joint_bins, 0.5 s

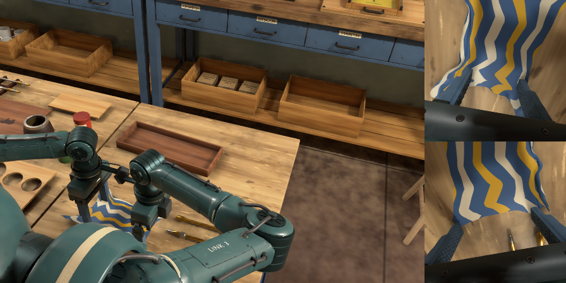R joints 66 32 -86 102 68 -86 -19, 418 -100 13, 0 0 -100, 100 -1 0, 108. L joints 58 24 -75 95 62 -93 -25, 433 65 13, 0 -1 -100, -100 3 0, 70. Torso joints 387. Base. Camera -148 -415 816, 74 23 -63, 33 -94 4

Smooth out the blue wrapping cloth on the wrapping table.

128 128 128 128 128 128 128 250 127 131 129 129 129 128 128 169 128 128 128 128
